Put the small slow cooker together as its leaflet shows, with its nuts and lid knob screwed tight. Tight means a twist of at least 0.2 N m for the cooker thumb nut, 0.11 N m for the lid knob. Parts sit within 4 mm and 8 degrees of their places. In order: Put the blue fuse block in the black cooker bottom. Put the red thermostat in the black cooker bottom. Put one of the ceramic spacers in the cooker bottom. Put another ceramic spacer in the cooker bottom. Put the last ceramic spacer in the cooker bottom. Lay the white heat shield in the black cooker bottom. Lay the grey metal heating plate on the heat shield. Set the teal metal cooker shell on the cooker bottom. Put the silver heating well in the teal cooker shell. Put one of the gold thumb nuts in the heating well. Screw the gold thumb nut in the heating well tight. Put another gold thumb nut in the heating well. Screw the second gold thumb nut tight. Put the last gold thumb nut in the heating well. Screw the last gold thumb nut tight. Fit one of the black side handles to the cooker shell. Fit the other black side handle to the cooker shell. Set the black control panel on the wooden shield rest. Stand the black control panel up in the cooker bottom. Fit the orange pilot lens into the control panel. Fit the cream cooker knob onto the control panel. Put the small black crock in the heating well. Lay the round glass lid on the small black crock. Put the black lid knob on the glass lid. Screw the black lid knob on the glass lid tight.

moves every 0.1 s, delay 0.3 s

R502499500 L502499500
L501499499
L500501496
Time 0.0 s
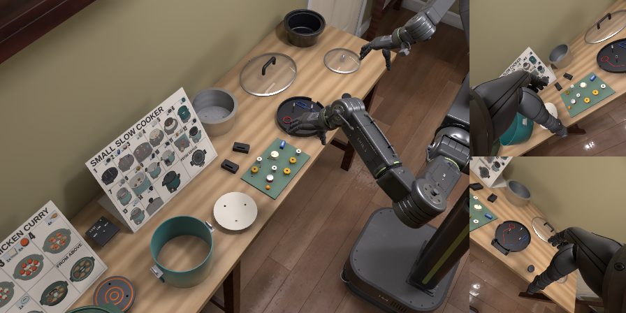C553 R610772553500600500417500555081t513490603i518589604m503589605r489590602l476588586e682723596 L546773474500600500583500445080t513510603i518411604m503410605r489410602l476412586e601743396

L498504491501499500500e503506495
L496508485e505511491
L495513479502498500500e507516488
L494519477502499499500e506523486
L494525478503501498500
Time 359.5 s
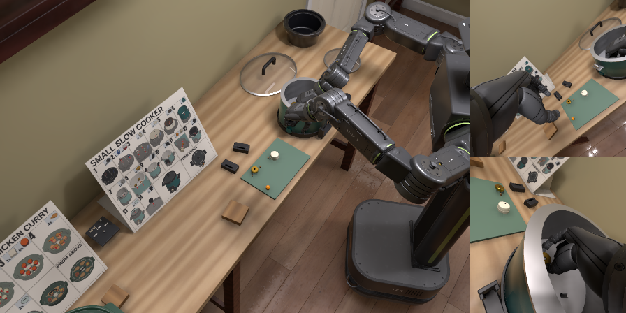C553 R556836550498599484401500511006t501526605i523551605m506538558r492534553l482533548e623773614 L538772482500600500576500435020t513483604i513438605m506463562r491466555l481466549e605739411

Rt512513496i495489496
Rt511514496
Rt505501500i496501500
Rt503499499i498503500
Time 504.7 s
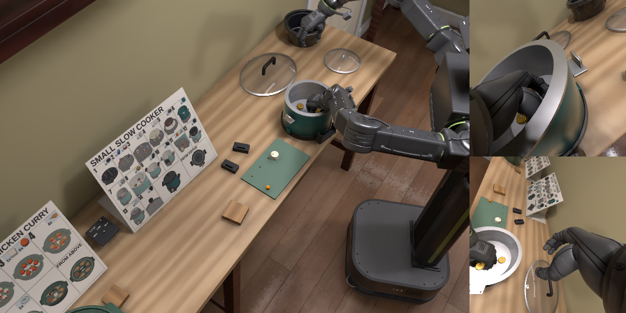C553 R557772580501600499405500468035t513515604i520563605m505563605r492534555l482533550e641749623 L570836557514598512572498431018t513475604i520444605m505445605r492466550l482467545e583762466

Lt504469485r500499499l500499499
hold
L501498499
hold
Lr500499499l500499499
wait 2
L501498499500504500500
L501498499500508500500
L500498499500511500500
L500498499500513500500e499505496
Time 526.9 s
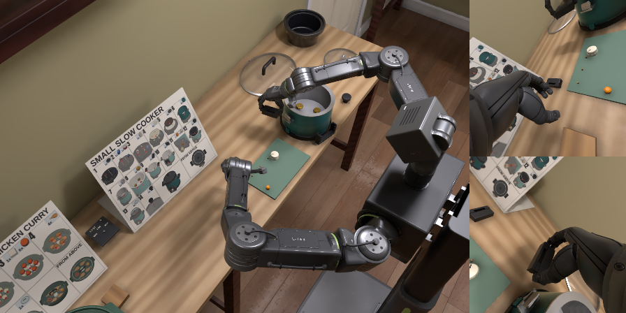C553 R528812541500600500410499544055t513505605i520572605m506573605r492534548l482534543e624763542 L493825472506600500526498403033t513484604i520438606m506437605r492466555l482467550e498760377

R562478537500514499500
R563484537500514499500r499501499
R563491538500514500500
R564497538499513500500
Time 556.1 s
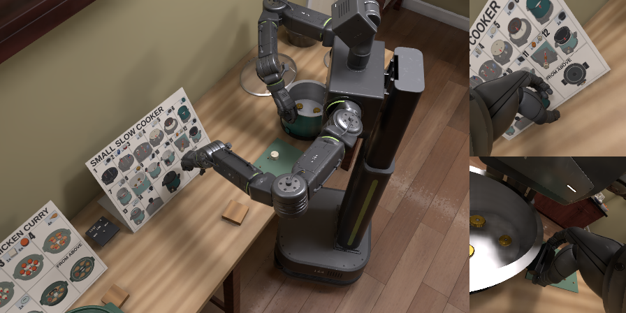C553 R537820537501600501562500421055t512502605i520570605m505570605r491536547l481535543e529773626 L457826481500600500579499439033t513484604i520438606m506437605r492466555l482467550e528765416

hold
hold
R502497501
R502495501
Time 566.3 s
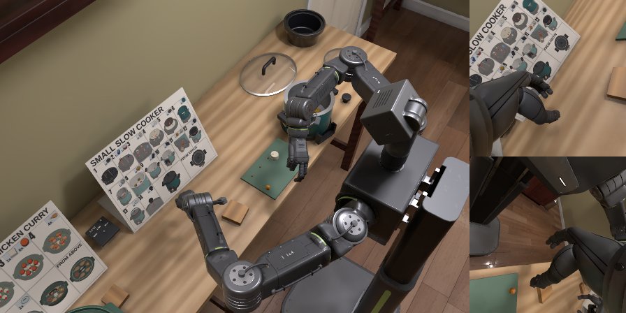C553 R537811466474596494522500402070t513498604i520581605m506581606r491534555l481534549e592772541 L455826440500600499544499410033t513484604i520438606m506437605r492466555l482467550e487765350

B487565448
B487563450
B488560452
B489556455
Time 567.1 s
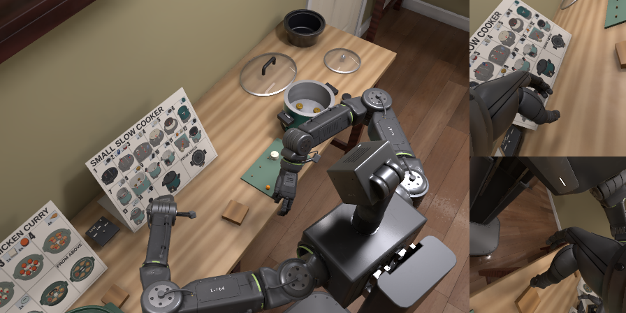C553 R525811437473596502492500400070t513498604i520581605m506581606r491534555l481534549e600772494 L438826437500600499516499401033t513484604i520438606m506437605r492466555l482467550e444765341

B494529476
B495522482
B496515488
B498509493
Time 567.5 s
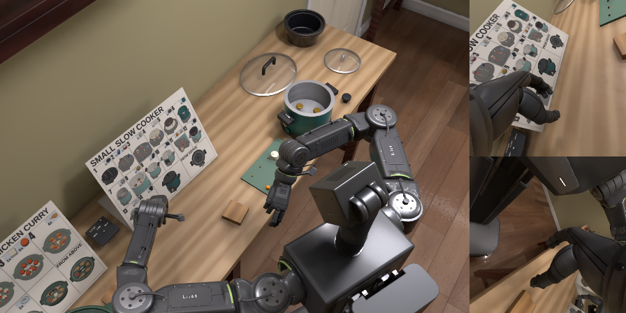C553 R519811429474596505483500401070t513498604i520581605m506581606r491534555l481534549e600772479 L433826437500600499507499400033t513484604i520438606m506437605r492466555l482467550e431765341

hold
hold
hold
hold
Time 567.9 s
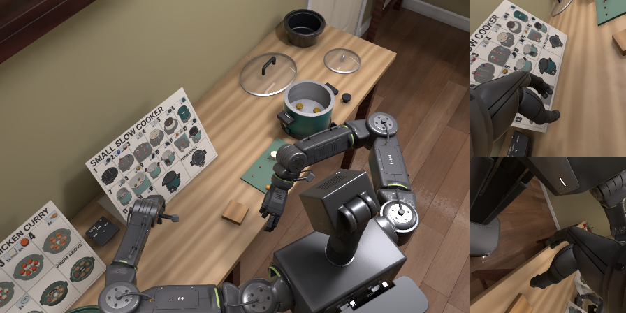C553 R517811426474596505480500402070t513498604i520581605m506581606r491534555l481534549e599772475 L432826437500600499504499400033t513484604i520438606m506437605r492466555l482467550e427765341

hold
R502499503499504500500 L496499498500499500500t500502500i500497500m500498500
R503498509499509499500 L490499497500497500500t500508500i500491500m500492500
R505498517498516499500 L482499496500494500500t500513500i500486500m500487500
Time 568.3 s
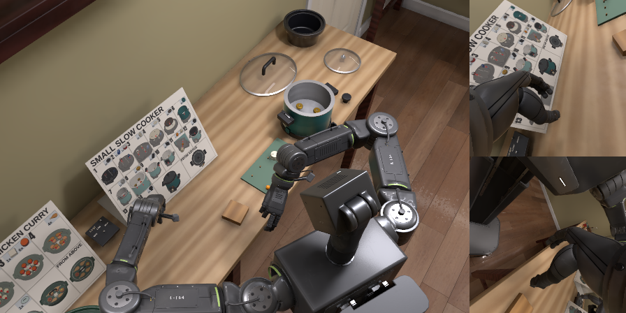C553 R517811426474596505480500402070t513498604i520581605m506581606r491534555l481534549e599772475 L432826437500600499504499400033t513484604i520438606m506437605r492466555l482467550e427765341

R507497523497520499500 L476498494500492500500t500517500i500483500m500484500
R508496527496523499500 L472498491500490500500t500517500i500483499m500483500
R508496531496524499500 L471497489500488501500t500515499i500488499m500485500
R509496533496525498500 L474497488500487501500i500492499
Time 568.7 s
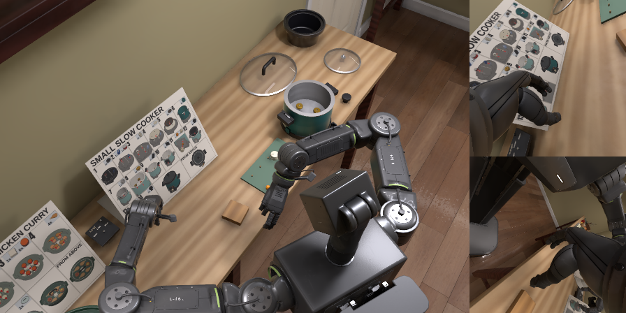C553 R518810430475597507469499405070t513498604i520581605m506581606r491534555l481534549e604772475 L428826436500600499507499400053t513493604i520427606m506428605r492466555l482467550e427766340

R509496535497525498500 L477497488500486501500
R509495536497525498500e527494494 L481497488500486500500
R509495537497524498500e524494494 L484497488500486500500
R509495538496524499500e521494493 L487497488500486500500
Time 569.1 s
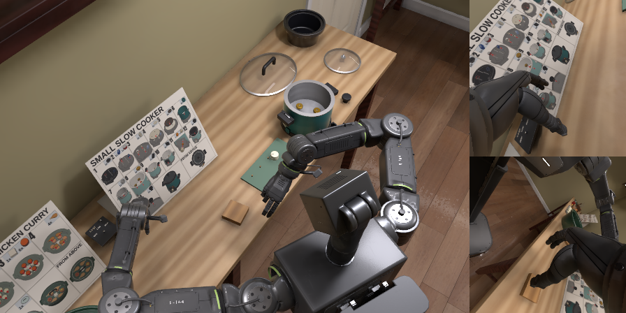C553 R520809439479597508446495416070t513498604i520581605m506581606r491534555l481534549e613771474 L419826433500600499520499402080t513510603i520411605m506411605r492466555l482467550e428767337

R509495538496525499500 L489498487500486501500
R510495539497525498500 L490498488500486501500
R509494539497525498500 L490497489501486500500
R509495539497525498500 L490497490500486500500
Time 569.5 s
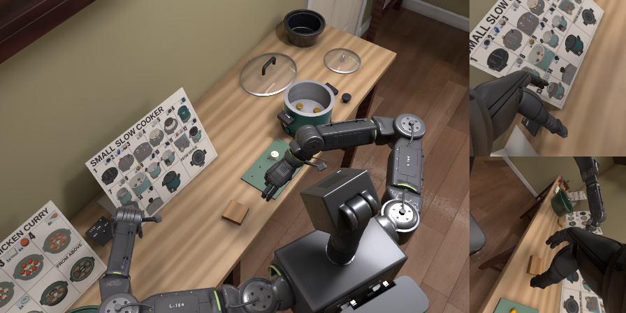C553 R523808451483598509425493434070t513498604i520581605m506581606r491534555l481534549e620769471 L413825429500600499535499406080t513510603i520412605m506410605r492466555l482467550e428767334

R509495539497525499500 L490498491500486500500
R509495539497525499500 L490499492500486500500
R510495539497524499500 L489499493500486500500
R510495538496524498500 L487500494500486500500
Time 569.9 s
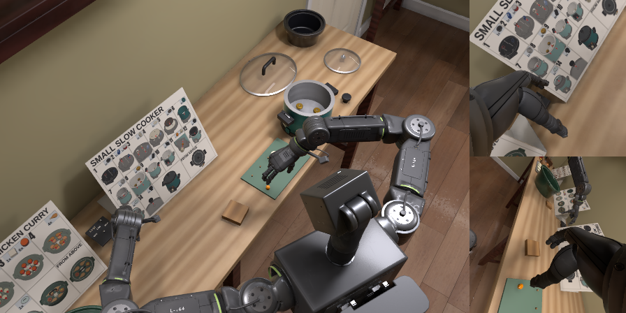C553 R525806464488599509410493457070t513498604i520581605m506581606r491534555l481534549e625768470 L410824426500600500549500413080t513510603i520412605m506410605r492466555l482467550e428768331

R509495538497524498500 L485501496500486501500
R509495538497525498500e504494498 L481503499500486501500
R509495538497525498500e501492499 L478505501500486501500e498495514
R509495538497525499500 L474508504500486500500
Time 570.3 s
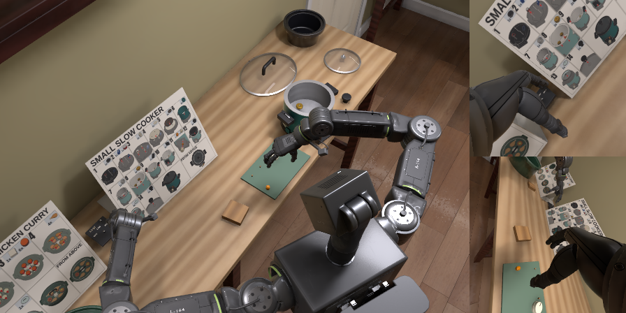C553 R528805476492599508402493482070t513498604i520581605m506581606r491534555l481534549e628768469 L406824424501600500562500421080t513510603i520412605m506410605r492466555l482467550e428768331

R509495537497525499500 L471510507500487500500
R509495536497525498500 L469514510500488500500
R509495535497525498500 L469516512500490501500
R508496532497524498500 L473518512500493501500
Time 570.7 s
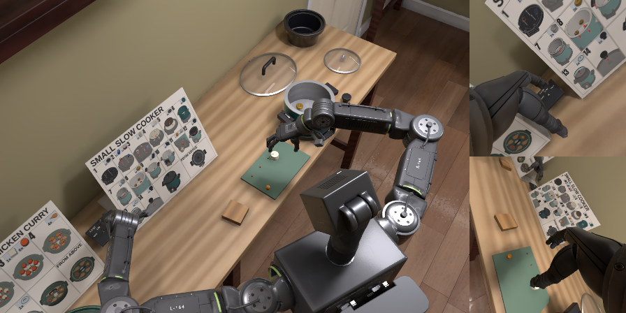C553 R531804489496600505401495510070t513498604i520581605m506581606r491534555l481534549e628766468 L398827424501600500573500432080t513510603i520412605m506410605r492466555l482467550e428767336

R507497529497523499500 L479517510500495501500
R506497522498520499500 L486515506
R505497516498516499500 L493512503
R503497509499510499500 L498509500
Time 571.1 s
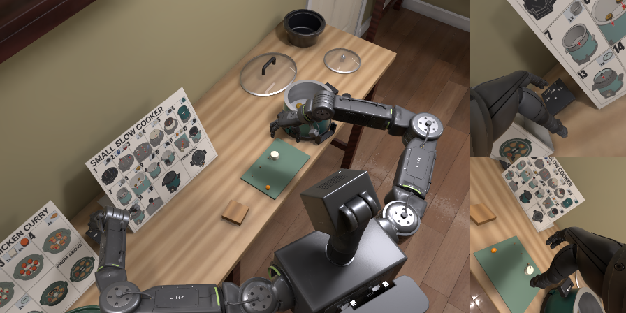C553 R533803500499600502407498536070t513498604i520581605m506581606r491534555l481534549e627764469 L389832428501600500580499440080t513510603i520412605m506410605r492466555l482467550e427767344

R502498504
hold
hold
L501499500
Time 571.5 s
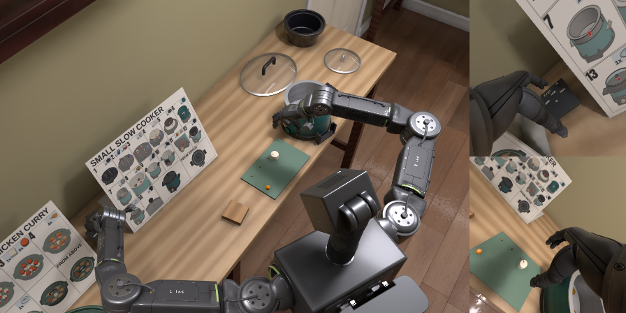C553 R534802505500600500414500551070t513498604i520581605m506581606r491534555l481534549e625764469 L386836429500600500581500441080t513510603i520412605m506410605r492466555l482467550e427768347

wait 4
R500500498
hold
hold
hold
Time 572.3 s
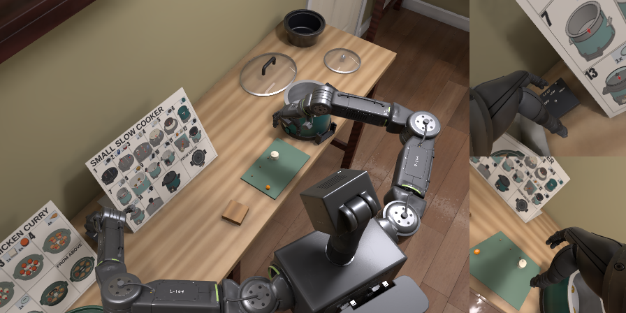C553 R534802505500600500414500552070t513498604i520581605m506581606r491534555l481534549e625764469 L386836430500600500581500441080t513510603i520412605m506410605r492466555l482467550e427768347

hold
L496504505
L492509511501499500500
L490514513
L492518510
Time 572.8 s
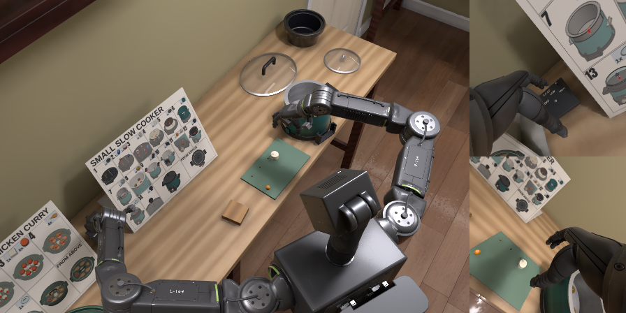C553 R534802505500600500414500552070t513498604i520581605m506581606r491534555l481534549e625764469 L386836430500600500581500441080t513510603i520412605m506410605r492466555l482467550e427768347

L496517506
L499515502500500501500
L500510500
hold
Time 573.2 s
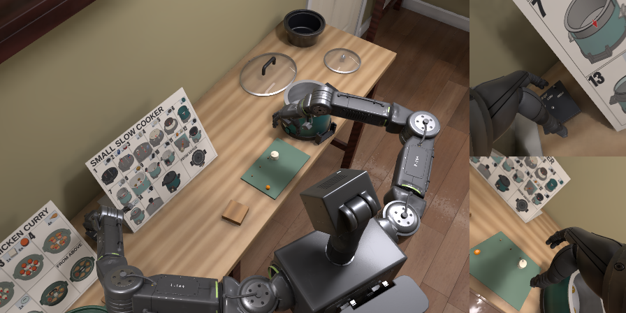C553 R534802505500600500414500552070t513498604i520581605m506581606r491534555l481534549e625764469 L383842434501600500581500442080t513510603i520412605m506410605r492466555l482467550e427770353

hold
hold
hold
Lt500498501i500503501m500503500
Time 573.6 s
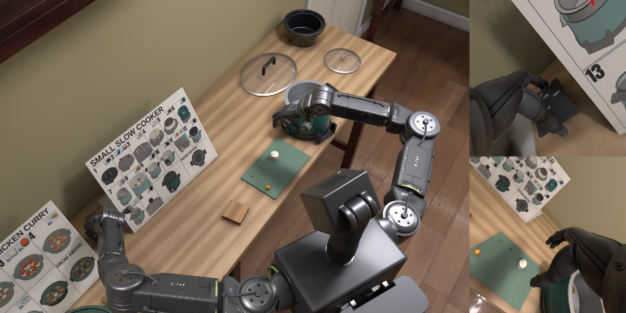C553 R534802505500600500414500552070t513498604i520581605m506581606r491534555l481534549e625764469 L383844434500600500581500442080t513510603i520412605m506410605r492466555l482467550e427771354

Lt500496501i500505500m500505500
Lt500496501i500504500m500505500
Lt500498500i500498499m500505500
Lt500499501m500505500
Lm500505500
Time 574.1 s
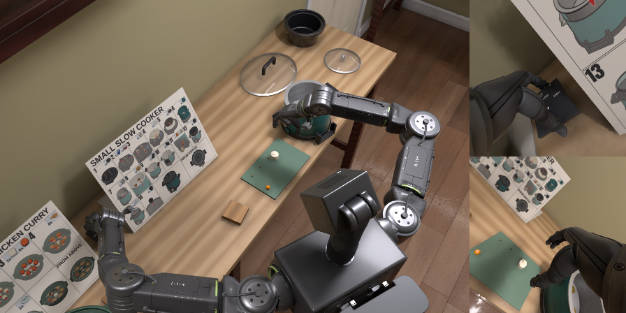C553 R534802505500600500414500552070t513498604i520581605m506581606r491534555l481534549e625764469 L383844434500600500581500442080t512510603i520416606m506414605r492466555l482467550e427771354

Lm500505500
Lt500494502i500499500m500502500
Lt500485503i500503501m500505500r500500498l500500499
Lt500478504i500507502m500509500l500500498
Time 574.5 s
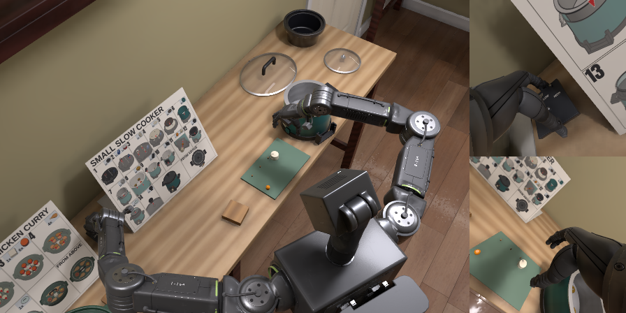C553 R534802505500600500414500552070t513498604i520581605m506581606r491534555l481534549e625764469 L383844434500600500581500442080t513510603i520416606m506419605r492466555l482467550e427771354

Lt500479503i500509502m500511500r500500497l501500498
L502497499t500480503i500510502m500513500l501500498
L504488496r500500498l501500498
L510478491r500500498l500500498
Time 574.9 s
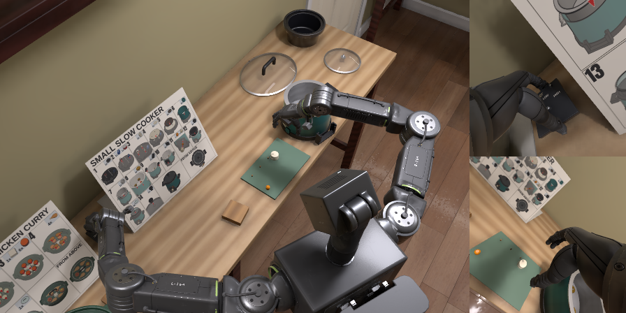C553 R534802505500600500414500552070t513498604i520581605m506581606r491534555l481534549e625764469 L383844434500600500581500442077t513507604i520416606m506418605r492466553l482467548e427771354

L524474479500501500500t500479503r500500498l500500498e500488467
L541476469500503500500e501491455
L555482465500504500500i499508501r499500498l500500498
L565488468500506499500
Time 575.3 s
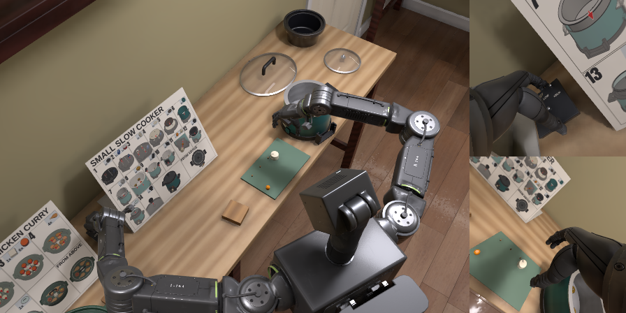C553 R534802505500600500414500552070t513498604i520581605m506581606r491534555l481534549e625764469 L385840432500600500581501441076t513507604i520418606m506419605r492466550l482467546e427769349

L570492475500507499500
L573494483500509499500
L575495492499511499500r500499499l500499499
L576496500499513499500
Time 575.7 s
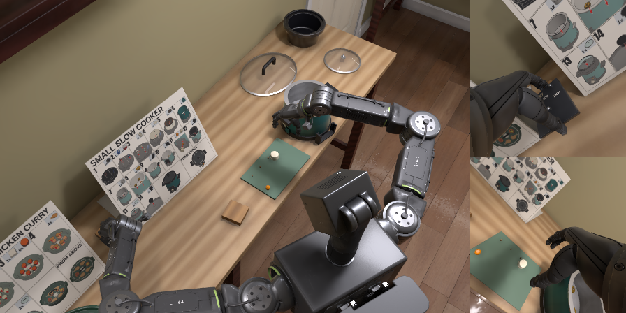C553 R534802505500600500414500552070t513498604i520581605m506581606r491534555l481534549e625764469 L403835422499600501578501437076t513507604i519418606m506419605r491467549l482467544e428769334

L575496508499515499500e497496513
L574495515500516499500e496491527
L573495520500517499500
L572496525500517499500t499480503r500499499l500499500
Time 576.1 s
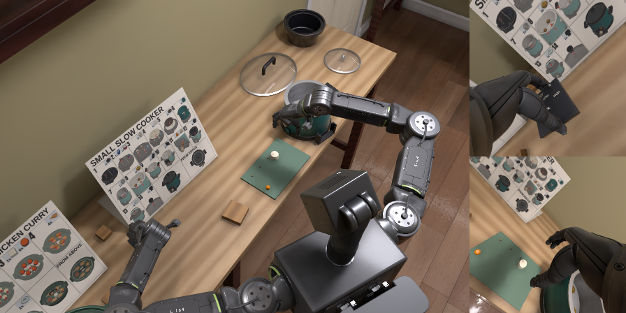C553 R534802505500600500414500552070t513498604i520581605m506581606r491534555l481534549e625764469 L426834421499600500569501428076t513507604i519418606m506419605r492466548l482466543e428770331

L571497528500516499500
L569498530500515499500e502490564
L569499532500514499500e506490569
L568501533500513500500e510492571
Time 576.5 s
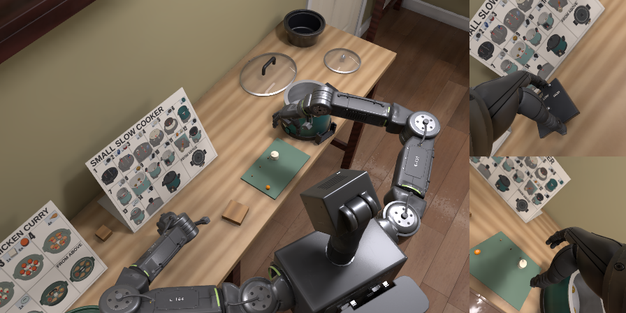C553 R534802505500600500414500552070t513498604i520581605m506581606r491534555l481534549e625764469 L448833429500600500555501417076t512507604i519418606m506419605r492465547l482465543e427767344

L567503534500512500500e516496573
L566506534500511500500e522500573
R501499499 L565511534500510499500e526504570
L560515532501508499500
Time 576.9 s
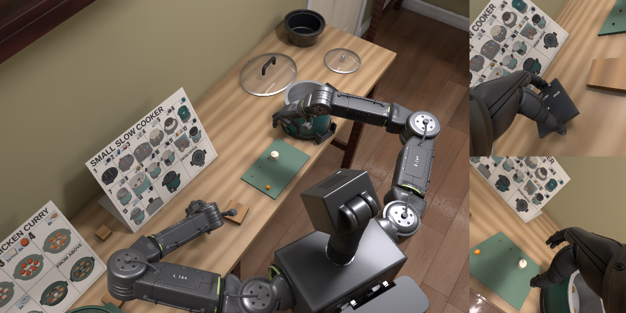C553 R534802505500600500414500552070t513498604i520581605m506581606r491534555l481534549e625764469 L470833439499600500543500410076t512507604i519418606m506419605r492465547l481465543e429764366

L546520525501506499500
L531523516
L516518508
hold
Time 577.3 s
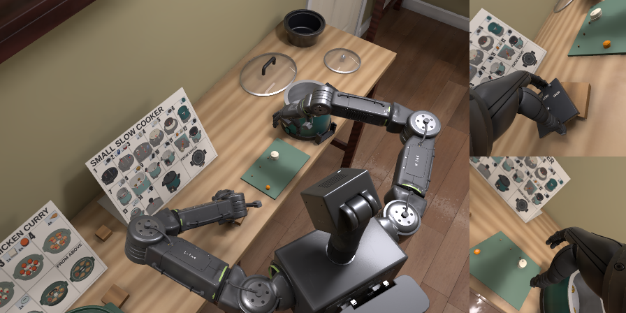C553 R534802505500600500414500552070t513498604i520581605m506581606r491534555l481534549e625763469 L488837450500600500534500406076t512507604i519418606m506419605r492465547l481465543e438766387

Lt501480503m499512500r500499500
hold
hold
hold
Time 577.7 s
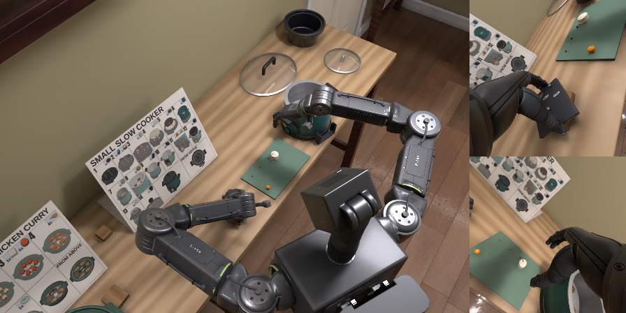C553 R534802505500600500414500552070t513498604i520581605m506581606r491534555l481534549e625763469 L493842452500600500533500406076t512507604i519418606m506419605r492465547l481465543e440770392

hold
L499499498
L498499498
hold
hold
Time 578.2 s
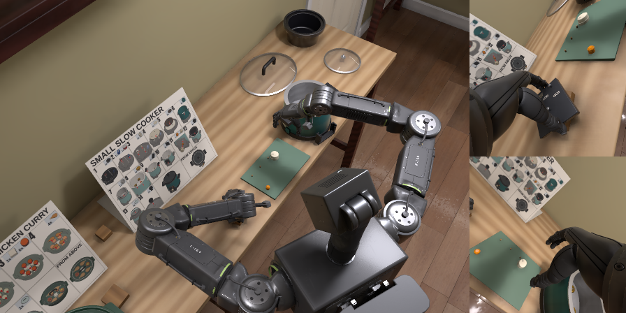C553 R534802505500600500414500552070t513498604i520581605m506581606r491534555l481534549e625763469 L493842452500600500533500406076t512507604i519418606m505419605r492464547l481465543e440770392

L499500499
hold
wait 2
Lt500481503i501508502
L500501499499500502500
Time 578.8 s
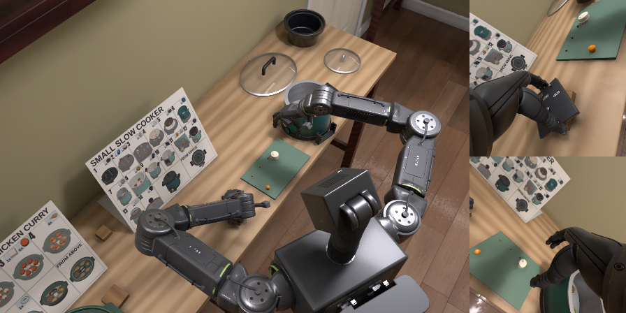C553 R534802505500600500414500552070t513498604i520581605m506581606r491534555l481534549e625763469 L492842452500600501533500406076t512507604i519418606m505419605r492464547l481465543e440770391

L501503499499500503500
L501504500498500504500
L501505500498500504500
L501505500498500504500
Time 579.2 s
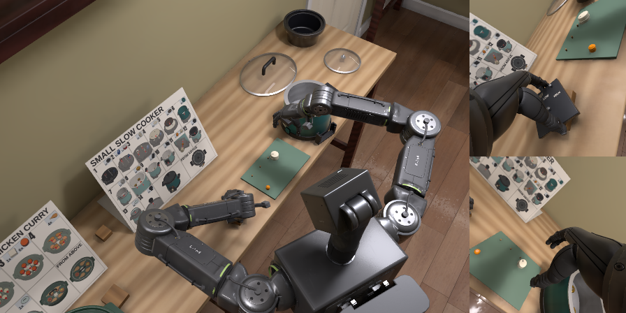C553 R534802505500600500414500552070t513498604i520581605m506581606r491534555l481534549e625763469 L492843452499600500533500406077t512507604i520417606m505419605r492464547l481465543e440770392

L501505500499500504500
L500503500499500503500
L500499499500500499500
hold
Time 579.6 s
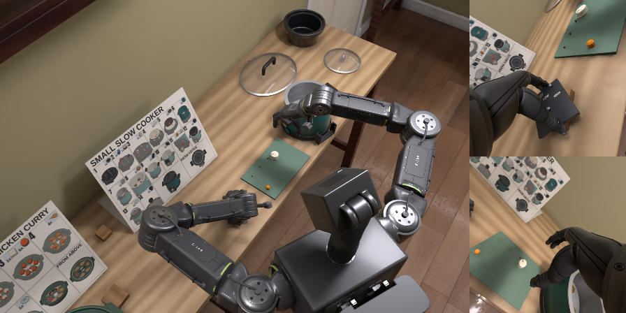C553 R534802505500600500414500552070t513498604i520581605m506581606r491534555l481534549e625763469 L492844453495600498533500406077t512507604i520417606m505419605r492464547l481465543e442771394

hold
hold
L500499498
hold
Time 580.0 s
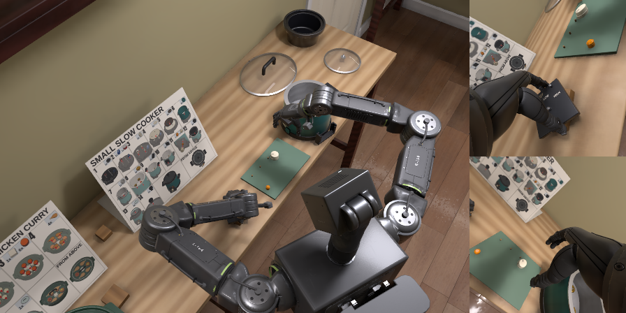C553 R534802505500600500414500552070t513498604i520581605m506581606r491534555l481534549e625763469 L492844453495600498533500406077t512508604i520417606m505419605r492464547l481465543e442771394

Lt500490502i499505501m500507500
Lt500499500i500501500m500501500
Lt500501500i500499500m500499500
Lt500501500i500498500m500498500
Lt500501500m500498500
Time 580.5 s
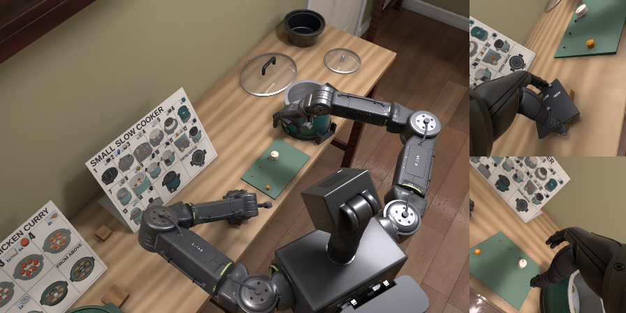C553 R534802505500600500414500552070t513498604i520581605m506581606r491534555l481534549e625763469 L492844453496600498533499406078t512509604i520418606m505419605r492464547l481465543e442771394

Lt500501500m500497500
hold
Li501499500
Li501498500
hold
